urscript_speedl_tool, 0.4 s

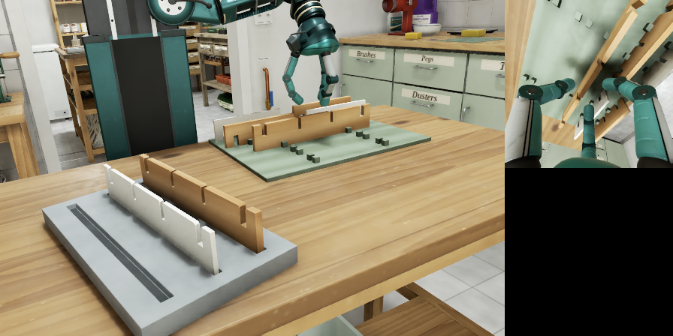R 123 187 895, 0 100 0, -44 0 90, 49, tips 0 -33 152, 28 16 152, -28 16 152. Base. Camera 289, -2 36 93, 100 6 0

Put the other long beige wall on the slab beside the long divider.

speedl(in_tool([0.008, -0.001, 0.071, 0.00, 0.00, 0.00]), a=5)
rq_move(183)
set_thumb([0.000, 0.006, -0.002])
set_index([-0.010, -0.007, -0.003])
set_middle([0.010, -0.007, -0.003])
set_base([0.000, 0.000, 0.000])
